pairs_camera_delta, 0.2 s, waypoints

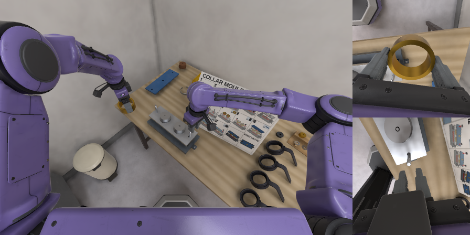R 79 46 618, 0 58 82, 77 -52 37, 20. L -248 -66 682, 0 58 82, -52 -70 49, 81. Base. Head 0 55. Camera 1513, 0 -57 -82

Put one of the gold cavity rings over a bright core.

R: position x=+3 y=+3 z=-5 rotation rx=+0.3 ry=-0.5 rz=+0.0 | L: position x=+3 y=+0 z=-7 rotation rx=+0.4 ry=-0.3 rz=+0.8 grip=-10 | base forward=-28 left=+2 turn_left=-7.1 | head pan=-0.1 tilt=-0.3
